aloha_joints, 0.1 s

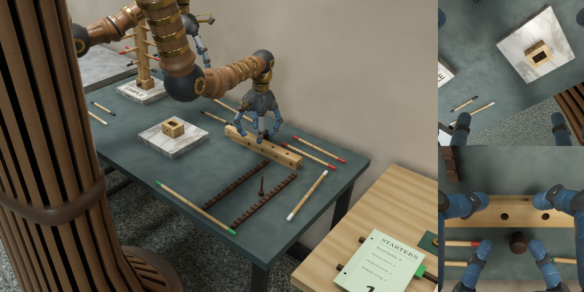R joints 18 10 -15 75 2 -85 -38, 602 -290 836, 0 0 -100, 81 58 0, 82, tips 0 -51 179, 50 0 179, 0 50 179, -51 0 179. L joints -19 14 -4 100 1 -114 113, 586 33 1056, 0 0 -100, 0 -100 0, 195, tips 0 110 179, 110 0 179, 0 -110 179, -110 0 179. Torso joints 657. Camera -573 -857 1657, 70 44 -56, 53 -84 1
[-0.339, 0.247, -0.063, 1.742, 0.015, -1.988, 1.977, 1.00, 0.000, 0.110, 0.179, 0.110, 0.000, 0.179, 0.000, -0.110, 0.179, -0.110, 0.000, 0.179, 0.312, 0.170, -0.268, 1.313, 0.043, -1.475, -0.671, 0.42, 0.000, -0.051, 0.179, 0.050, 0.000, 0.179, 0.000, 0.050, 0.179, -0.051, 0.000, 0.179, 0.657]

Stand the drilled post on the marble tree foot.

[-0.339, 0.247, -0.063, 1.743, 0.015, -1.988, 1.977, 1.00, 0.000, 0.110, 0.179, 0.110, 0.000, 0.179, 0.000, -0.110, 0.179, -0.110, 0.000, 0.179, 0.301, 0.175, -0.272, 1.282, 0.046, -1.447, -0.657, 0.42, 0.000, -0.051, 0.179, 0.050, 0.000, 0.179, 0.000, 0.050, 0.179, -0.050, 0.000, 0.179, 0.657]
